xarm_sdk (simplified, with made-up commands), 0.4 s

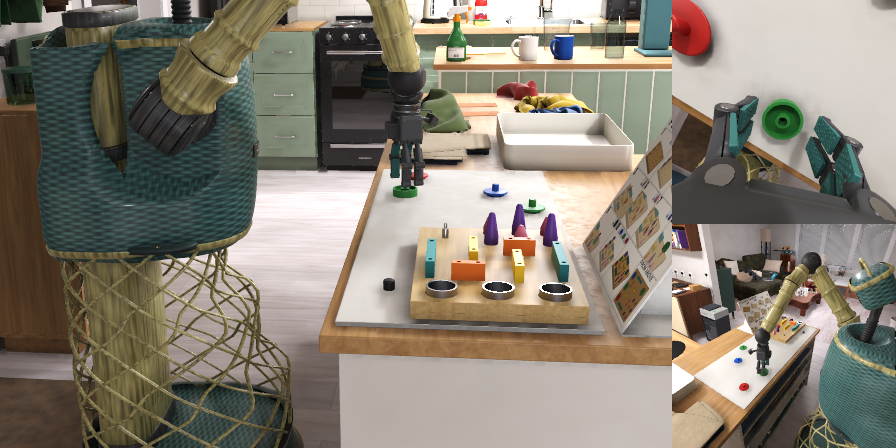R 537 86 55, 0 0 -100, 33 -95 0, 74. Base. Camera 577 -1916 562, -10 95 -30, 100 10 -2
arm.set_servo_cartesian([537.2, 85.8, 55.2, -179.8, -0.2, 19.1])
arm.set_gripper_position(561)
base.move(0.0, 0.0, 0.0)

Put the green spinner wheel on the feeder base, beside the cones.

arm.set_servo_cartesian([533.5, 87.6, 42.9, -179.8, -0.2, 19.1])
base.move(0.0, 0.1, 0.0)
